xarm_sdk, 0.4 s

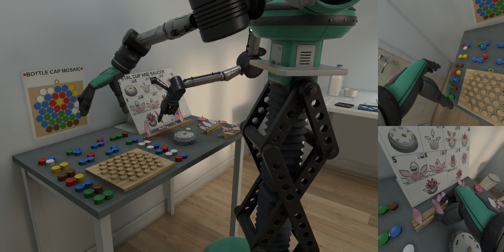R 384 -401 89, 40 -7 -91, -18 -98 0, 13, tips 15 26 125, 15 64 125, 6 44 71, -10 41 63, -22 40 57. L 550 15 246, 0 0 -100, -100 0 0, 96, tips 15 12 123, 21 -106 124, 4 -106 125, -13 -107 122, -28 -104 102. Base. Camera 392 851 476, -11 -94 -32, -99 11 1
right.set_servo_cartesian([383.5, -401.4, 89.0, -179.9, -24.2, -10.4])
right.set_gripper_position(116)
right.move_thumb(14.8, 25.7, 124.7)
right.move_index(15.1, 63.9, 125.4)
right.move_middle(6.3, 43.6, 71.3)
right.move_ring(-9.7, 40.5, 63.1)
right.move_little(-21.5, 39.6, 57.1)
left.set_servo_cartesian([549.8, 14.6, 246.3, 179.9, 0.0, -90.0])
left.set_gripper_position(850)
left.move_thumb(15.1, 12.0, 123.1)
left.move_index(21.1, -105.7, 124.2)
left.move_middle(4.0, -106.2, 125.3)
left.move_ring(-12.5, -106.9, 121.6)
left.move_little(-28.1, -104.4, 102.2)
base.move(0.0, 0.0, 0.0)

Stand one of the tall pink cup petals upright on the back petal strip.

right.set_servo_cartesian([398.4, -411.3, 88.7, -180.2, -34.9, -35.6])
right.set_gripper_position(0)
right.move_thumb(15.0, 29.1, 124.2)
right.move_index(15.3, 60.5, 124.6)
right.move_middle(6.2, 43.4, 70.9)
right.move_ring(-9.8, 40.6, 62.7)
right.move_little(-21.1, 39.1, 56.8)
left.set_servo_cartesian([550.0, 14.7, 246.5, 179.9, 0.0, -89.9])
base.move(0.1, -0.2, 0.0)
